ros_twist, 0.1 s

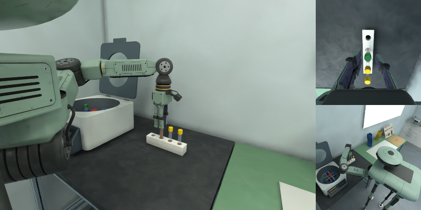R 682 -94 117, 0 0 -100, 98 -18 0, 39. Base. Camera 68 -323 385, 89 36 -27, 38 -92 2

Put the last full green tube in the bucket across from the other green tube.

twist: {linear: {x: 0.003, y: 0.006, z: -0.020}, angular: {x: 0.00, y: 0.00, z: 0.00}}
gripper: {position: 0.039}
cmd_vel: {linear: {x: 0.000, y: 0.000}, angular: {z: 0.00}}
